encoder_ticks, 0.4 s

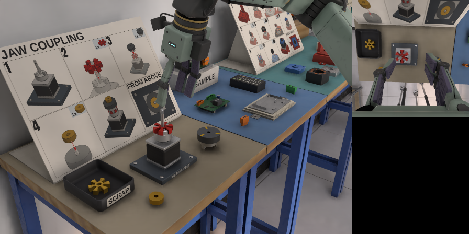R joints 27 109 -64 119 -75 98 77, 565 251 1023, 24 10 -96, 36 -93 0, 66. Torso joints 617. Camera -57 602 1322, 78 -44 -45, -50 -87 -1
2353,3293,1324,3408,1198,3166,2919,66,617

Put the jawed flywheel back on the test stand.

2524,3213,1359,3514,1176,3160,2802,81,618
